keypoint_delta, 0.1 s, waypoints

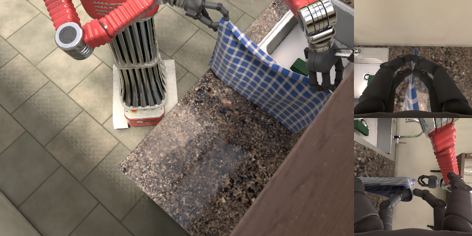R 171 733 641, 94 17 -29, 17 -99 -4, 126, tips 18 -105 127, 18 79 144, -18 6 139, -18 -9 139. L 452 729 378, 46 79 -40, -66 0 -75, 0, tips 18 2 147, 18 -7 148, -18 -9 148, -18 7 148. Camera 1990, 0 93 36, 100 0 0

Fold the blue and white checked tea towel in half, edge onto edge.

R507500505500500501500500501i500500500m500488494r500511495 L508499504t500473483i500537474m500538475r500463475
